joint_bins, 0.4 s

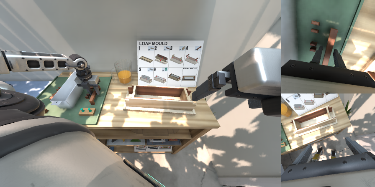R joints -38 147 77 133 -70 68 -104, 313 -58 318, 38 14 -91, 34 -94 0, 110. L joints 50 96 -74 105 -93 66 41, 308 490 46, 0 0 -100, 50 -87 0, 36. Torso joints 459. Base. Head 30 48. Camera 108 39 480, 58 34 -74, 50 -87 0

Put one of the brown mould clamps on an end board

128 128 128 128 128 128 128 255 128 128 128 128 128 128 128 0 128 128 128 128 128 128
